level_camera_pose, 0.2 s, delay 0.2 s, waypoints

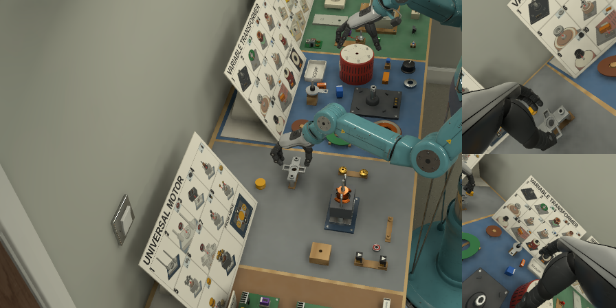R 271 1231 1597, 0 100 0, -97 0 26, 96, tips 15 -12 123, 21 106 124, 4 106 125. L 47 1358 1253, 0 100 0, 97 0 -25, 58, tips 15 -10 124, 24 -83 126, 7 -83 125. Base. Camera 2280, -7 72 69, 100 10 0
R568808649500600500403500526096t500500500i500500500m500500500 L512840563500600500597500475058t500500500i500500500m500500500 B500500500

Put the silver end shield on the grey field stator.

L512846563500600500596500474090t500516500i500484500m500484500
